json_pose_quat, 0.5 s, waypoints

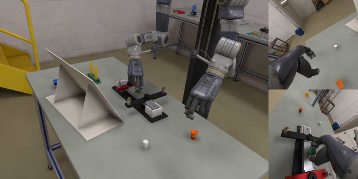R 382 -2 87, -1 1 -100, 45 89 1, 19, tips 14 28 124, 24 62 125, 6 62 125, -10 42 57, -21 41 51. L 421 398 195, 0 0 -100, -97 -24 0, 44, tips 15 -17 124, 23 -76 126, 6 -76 125, -10 -40 66, -21 -39 59. Base. Camera 962 792 635, -50 -71 -50, -83 55 5
{"right": {"position": [0.382, -0.002, 0.087], "rotation": [0.005, -0.232, -0.973, -0.006], "gripper": 0.019, "thumb": [0.014, 0.028, 0.124], "index": [0.024, 0.062, 0.125], "middle": [0.006, 0.062, 0.125], "ring": [-0.010, 0.042, 0.057], "little": [-0.021, 0.041, 0.051]}, "left": {"position": [0.421, 0.398, 0.195], "rotation": [0.001, 0.788, -0.616, 0.001], "gripper": 0.044, "thumb": [0.015, -0.017, 0.124], "index": [0.023, -0.076, 0.126], "middle": [0.006, -0.076, 0.125], "ring": [-0.010, -0.040, 0.066], "little": [-0.021, -0.039, 0.059]}, "base": [0.000, 0.000, 0.000]}

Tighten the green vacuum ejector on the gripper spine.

{"right": {"position": [0.381, -0.002, 0.086], "rotation": [0.001, -0.620, -0.785, 0.001], "gripper": 0.005, "thumb": [0.017, 0.048, 0.118], "index": [0.022, 0.051, 0.122], "middle": [0.006, 0.053, 0.121], "little": [-0.021, 0.042, 0.051]}, "left": {"position": [0.421, 0.399, 0.195], "gripper": 0.045, "thumb": [0.015, -0.018, 0.124], "index": [0.024, -0.077, 0.126], "middle": [0.006, -0.077, 0.125], "little": [-0.021, -0.039, 0.058]}}
